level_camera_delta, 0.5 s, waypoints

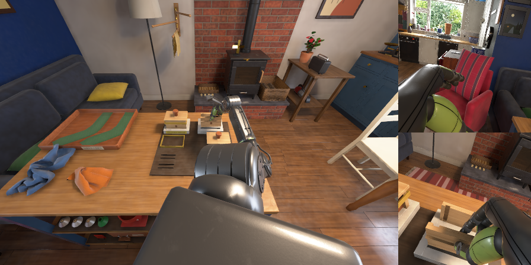R 72 519 679, -36 93 6, 8 -3 100, 2, tips 15 34 124, 16 56 125, 7 46 63, -11 43 56, -22 42 51. L -515 304 -144, -54 56 63, 84 38 39, 96, tips 15 12 123, 21 -106 124, 4 -106 125, -13 -107 122, -28 -104 102. Base. Head -71 43. Camera 642, 0 69 73, 100 0 0

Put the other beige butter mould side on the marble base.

R499510500500500500498t502512496i502488496m500500500r500500500l500500500 L500500500500500500500 B500500500
